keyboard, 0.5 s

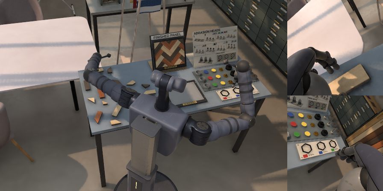R 637 1170 1288, 0 100 0, 52 0 85, 96, tips 15 -12 123, 21 106 124, 4 106 125, -13 107 122, -28 104 102. L -314 1492 1729, 0 100 0, 44 0 -90, 47, tips 15 -16 124, 24 -78 125, 6 -78 125, -10 -40 66, -22 -39 60. Base. Camera 1530, 3 72 69, 100 -5 0

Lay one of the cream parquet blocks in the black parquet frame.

L> d2 f17 s1 x1
